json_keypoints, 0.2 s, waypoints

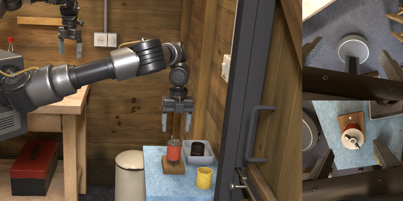R 551 -491 169, 0 0 -100, 70 -72 0, 76. L 595 153 333, 0 0 -100, 0 -100 0, 110. Camera -540 -1202 730, 75 57 -33, 62 -78 5
{"right": {"points": [550.7, -491.3, 288.8, 517.6, -456.6, 168.7, 584.9, -525.7, 168.9]}, "left": {"points": [595.5, 153.3, 453.2, 595.5, 88.3, 333.2, 595.5, 218.3, 333.3]}}

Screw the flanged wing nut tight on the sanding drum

{"right": {"points": [549.2, -490.2, 340.3, 514.4, -454.5, 220.2, 584.7, -526.0, 220.4]}, "left": {"points": [594.9, 154.1, 453.7, 594.9, 89.1, 333.7, 594.9, 219.1, 333.6]}}
